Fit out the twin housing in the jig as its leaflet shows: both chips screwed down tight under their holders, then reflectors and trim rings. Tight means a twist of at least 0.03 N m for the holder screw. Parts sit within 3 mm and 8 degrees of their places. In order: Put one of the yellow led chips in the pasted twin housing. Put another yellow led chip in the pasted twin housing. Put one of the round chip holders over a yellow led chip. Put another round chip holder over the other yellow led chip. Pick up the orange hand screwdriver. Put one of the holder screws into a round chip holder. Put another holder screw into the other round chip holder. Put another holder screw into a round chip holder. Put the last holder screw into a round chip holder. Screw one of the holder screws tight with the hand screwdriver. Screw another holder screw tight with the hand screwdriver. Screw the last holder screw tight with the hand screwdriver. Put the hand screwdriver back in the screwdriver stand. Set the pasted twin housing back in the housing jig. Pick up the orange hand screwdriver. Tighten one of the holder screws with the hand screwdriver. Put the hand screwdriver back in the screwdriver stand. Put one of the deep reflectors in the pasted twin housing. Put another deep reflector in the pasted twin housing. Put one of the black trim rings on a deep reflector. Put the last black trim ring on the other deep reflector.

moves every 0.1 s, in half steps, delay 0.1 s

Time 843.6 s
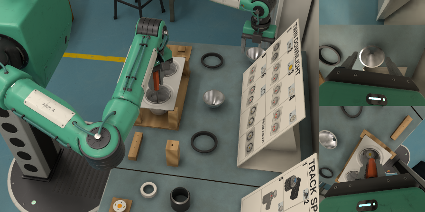C548 R486736484500600499418499443025e455700399 L578760545500600500594500465086e495702590

R496500500501446498500
R498496499500422500500
R497494501500414500500e500492500
R498498499500414500500
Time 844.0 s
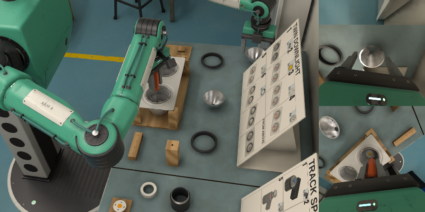C548 R485736484501600500441500419025e455697398 L578760545500600500594500465086e495703590

R498498499500414500500
R498500499500414500500
R498498499500412500500
R498498499500412500500e499496502
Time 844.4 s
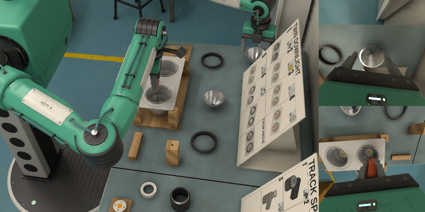C548 R485736484501600500501500400025e454697398 L578760545500600500594500465086e495703590

R497498501498412499500
R497500503498414499500
R497500501500414500500
R498496499500412500500
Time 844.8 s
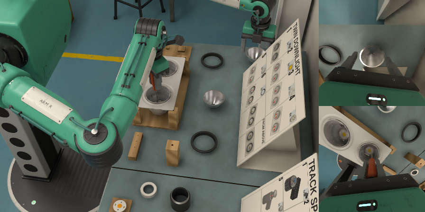C548 R485736484501600500561500421025e454696398 L577760545500600500594500465086e495702590

R498498499500412500500
R498498499500412500500
R498498499500414500500
R498498499500412500500
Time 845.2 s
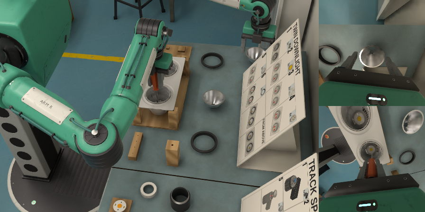C548 R485736484500600501596500473025e454696398 L578760545500600500594500465086e495702590

R497498501500414500500
R497498501500414500500e502494501
R498498499500414500500
R500498500500432500500
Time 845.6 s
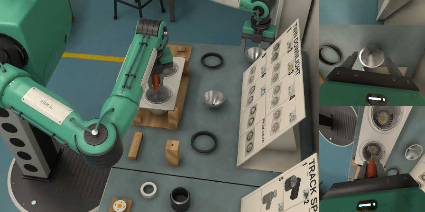C548 R485736484499600501593500536025e454696398 L578760545500600500594500465086e495702590

R498498499500464500500
R497498501
hold
hold
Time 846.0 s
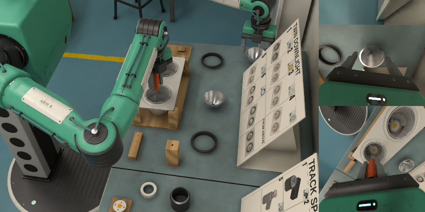C548 R485736484499600500578500563025e455696398 L578760545500600500594500465086e495702590

hold
R498500499
R498502499
R498502499
R498502499
R498504499
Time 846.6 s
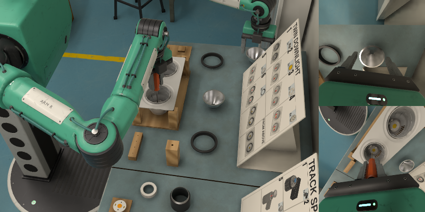C548 R485736484499600500578500563025e455696398 L578760545500600500594500465086e495702590

R497504501
R497504501
R497504501
hold
